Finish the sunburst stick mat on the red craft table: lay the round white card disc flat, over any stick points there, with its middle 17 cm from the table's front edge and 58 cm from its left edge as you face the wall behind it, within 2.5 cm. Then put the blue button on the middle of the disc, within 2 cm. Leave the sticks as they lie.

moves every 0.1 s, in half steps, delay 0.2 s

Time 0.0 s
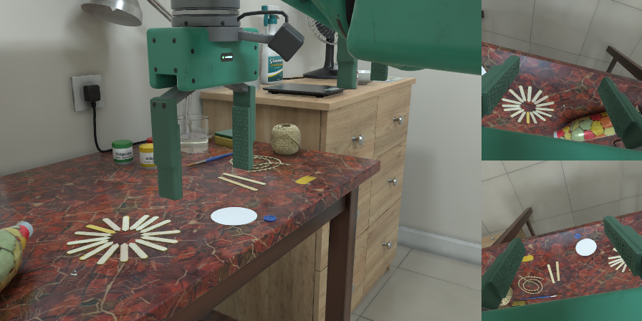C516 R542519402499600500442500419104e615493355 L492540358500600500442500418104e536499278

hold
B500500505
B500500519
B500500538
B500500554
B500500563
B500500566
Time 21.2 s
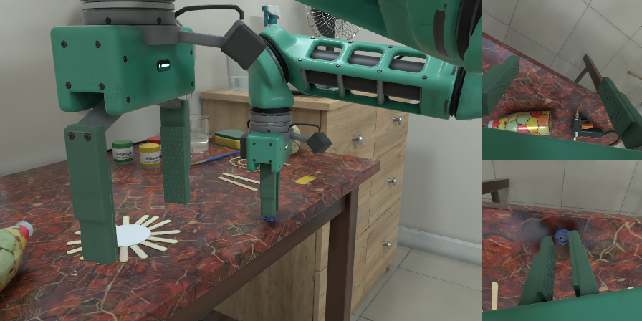C516 R512575418499600500473500404018e592514368 L481540329500600500469500405104e547499266

hold
hold
R499502498
R499504498
R500506500
R501506502
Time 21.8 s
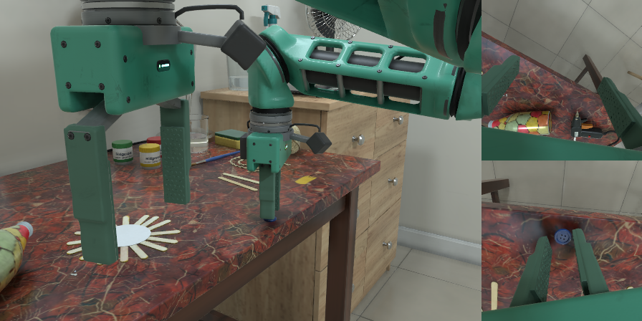C516 R512576417499600500473500404028e592514368 L481540329500600500469500405104e547499266

R501508502
R500506500
R500506500
hold
hold
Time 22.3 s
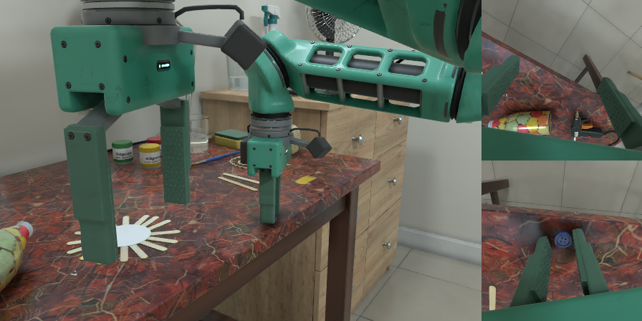C516 R512577417499600500473500404028e592514368 L481540329500600500469500405104e547499266

R500502500
hold
R500502500
R500502500
hold
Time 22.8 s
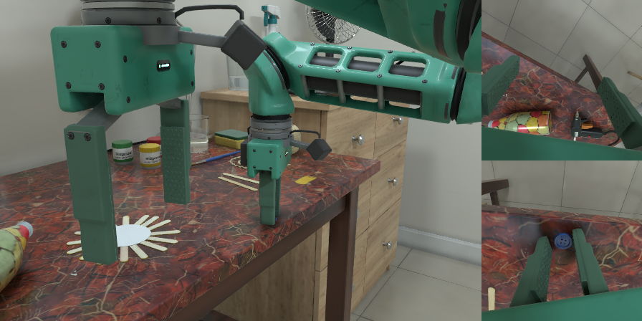C516 R512578418499600500473500404028e592514368 L481540329500600500469500405104e547499266

R500504500
hold
R500500500
hold
hold
hold
hold
hold
R500500500500500500489
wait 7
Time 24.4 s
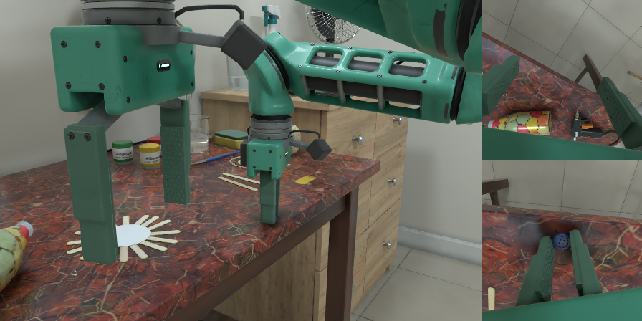C516 R512578417499600500473500404021e592514368 L481540329500600500469500405104e547499266

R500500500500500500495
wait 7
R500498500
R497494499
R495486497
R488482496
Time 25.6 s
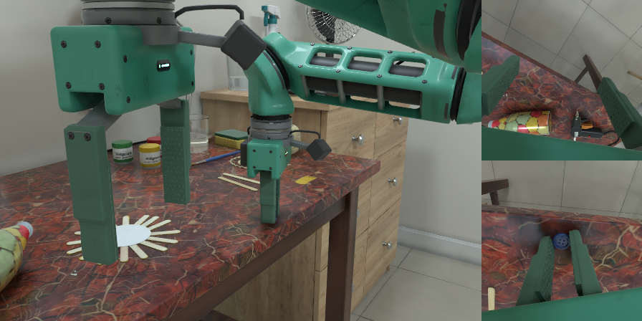C516 R512578417499600500473500404021e592514368 L481540329500600500469500405104e547499266

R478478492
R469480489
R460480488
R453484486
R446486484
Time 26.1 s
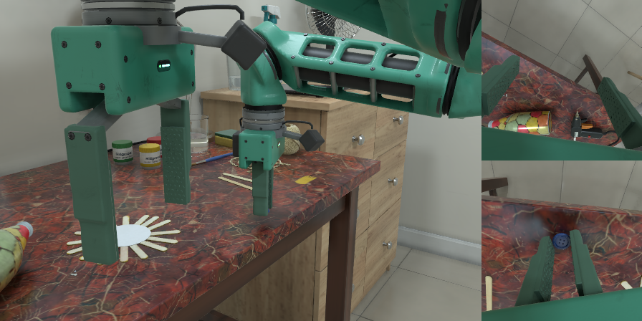C516 R507573416499600500473500404022e588513370 L481540329500600500469500405104e547499266

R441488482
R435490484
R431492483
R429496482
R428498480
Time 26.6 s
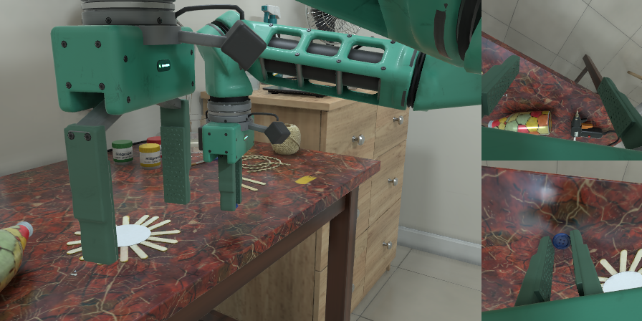C516 R495570412500600500473500404022e580512373 L481540329500600500469500405104e547499266

R430502479
R430502481
R433502482
R437502483
R441504482
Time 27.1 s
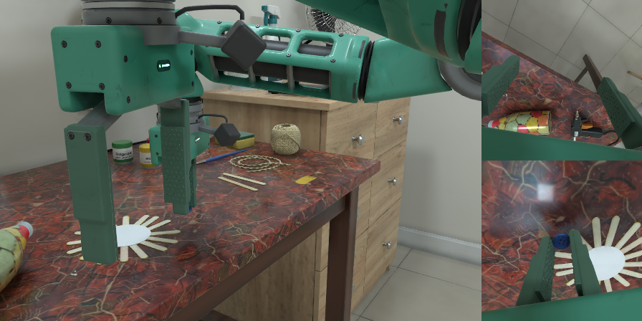C516 R477570408500600500473500404021e566508376 L481540329500600500469500405104e547499266

R446508484
R451512487
R461514490
R470514491
R477512493
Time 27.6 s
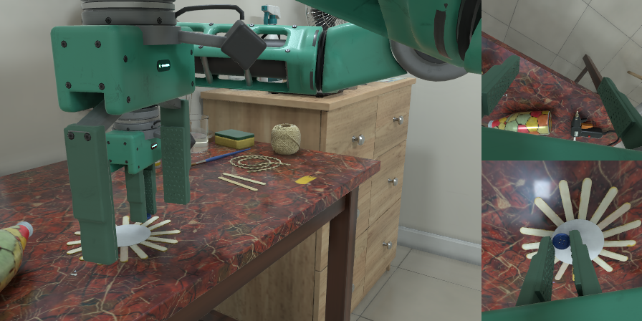C516 R463572404500600500473500404021e553503377 L481540329500600500469500405104e547499266

R485512494
R491508497
R497506499
hold
hold
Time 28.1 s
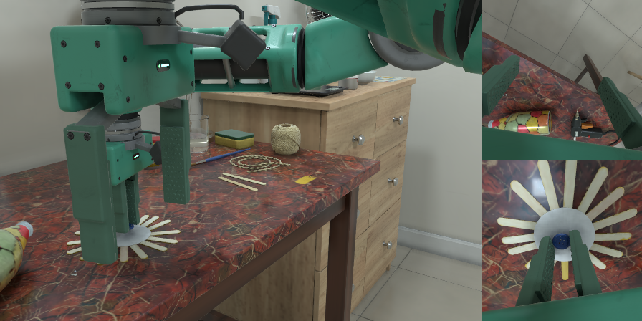C516 R458575403500600500473500404021e548501378 L481540329500600500469500405104e547499266

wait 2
R498502501
R496506499
R496508499
R497508499
R500508500
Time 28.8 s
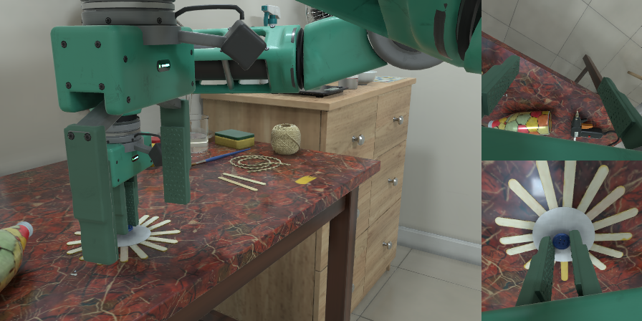C516 R457576402499600500473500404021e547501378 L481540329500600500469500405104e547499266

R500506500
R500504500
hold
hold
R501502502500502500514
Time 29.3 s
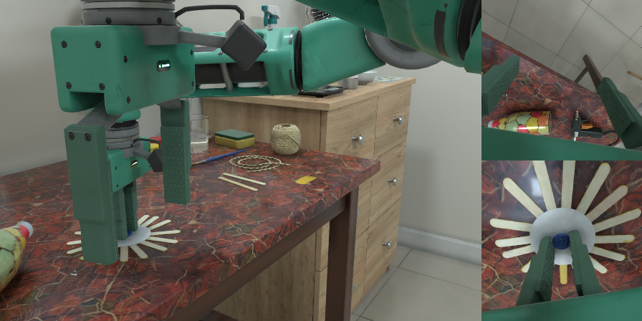C516 R457577402499600500473500404021e547501378 L481540329500600500469500405104e547499266

R501500502500502500506
R501500502500500500500
hold
hold
hold
hold
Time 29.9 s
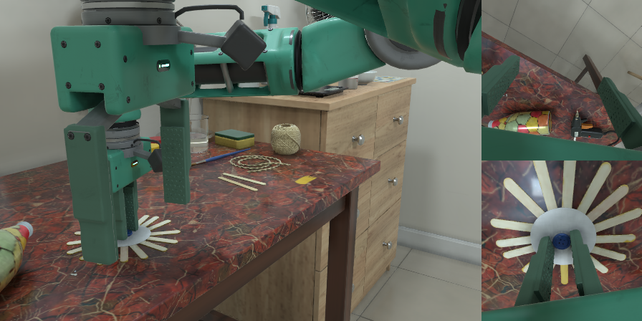C516 R457577403499600500473500404027e547501378 L481540329500600500469500405104e547499266

hold
R499498498
R499494498
R500484500
R501472502
R501460502
R502452499
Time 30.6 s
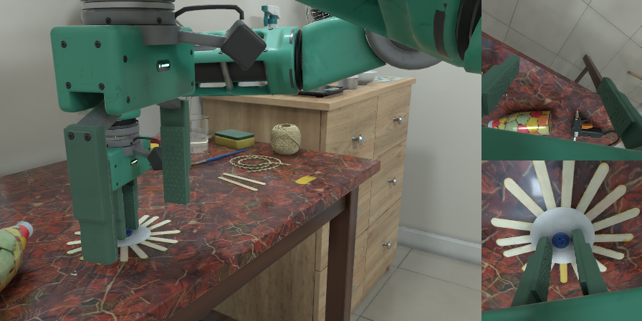C516 R457576402499600500473500404027e547501378 L481540329500600500469500405104e547499266

R506442500500500500516
R512436498
R521434499500500500531
R531432498
R543434496499500498539e534496493 Le500502500
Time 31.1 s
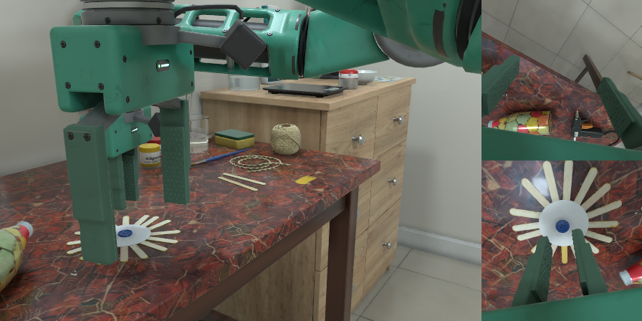C516 R458564403499600500473500404028e549500377 L481540329500600500469500405104e546499266

R553442495
R559450493499500498537
R563462494
R561470494499500498534
R558476495
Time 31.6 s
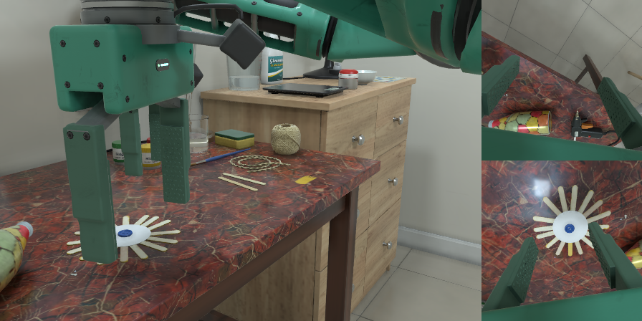C516 R469548401499600500473500404070e559501375 L481540329500600500469500405104e546499266

R552480497
R544484498
R534490499
R523494499
R515498499
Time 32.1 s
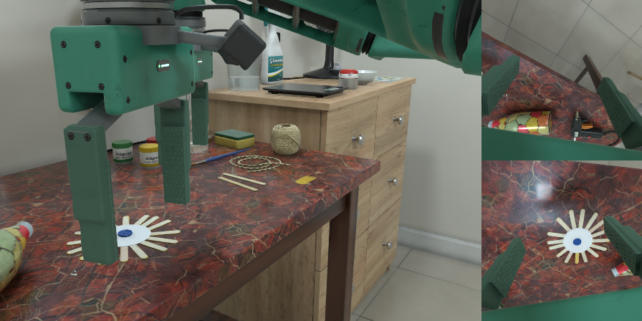C516 R482542400499600500473500404104e570503373 L481540329500600500469500405104e546499266

hold
hold
hold
hold
hold
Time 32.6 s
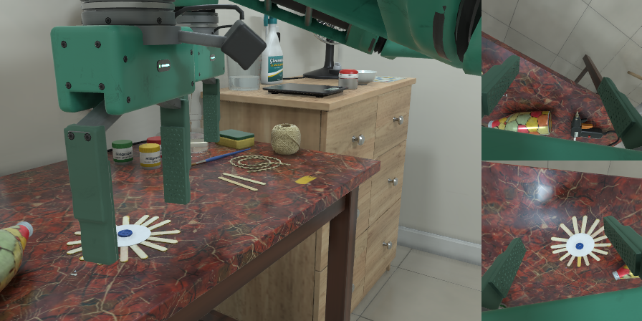C516 R486541400499600500473500404104e572503372 L481540329500600500469500405104e546500266

hold
hold
hold
hold
hold
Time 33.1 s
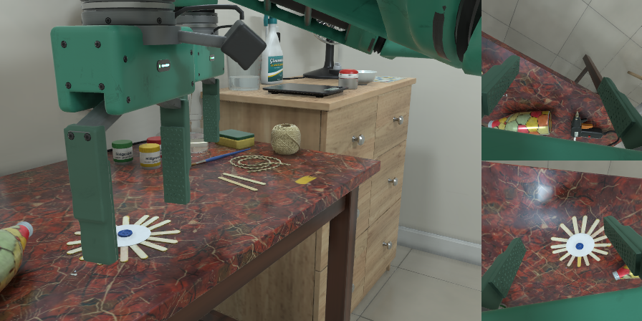C516 R486541400499600500473500404104e572503372 L481540329500600500469500405104e546500266

done
